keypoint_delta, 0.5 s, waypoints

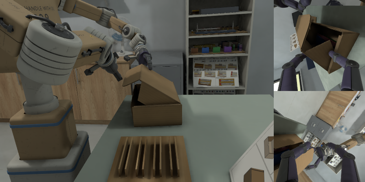R -102 206 866, 9 46 88, -44 -78 45, 49, tips 0 -33 146, 0 33 146. L 33 250 905, 16 46 -88, -11 89 44, 56, tips 0 35 145, 0 -38 147. Base. Camera 1169, -2 33 94, 100 7 0

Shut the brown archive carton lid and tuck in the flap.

R524496503497496502500503497t500500499i500500500 L493515512509480482518465499t500504501i500503500 B500500500
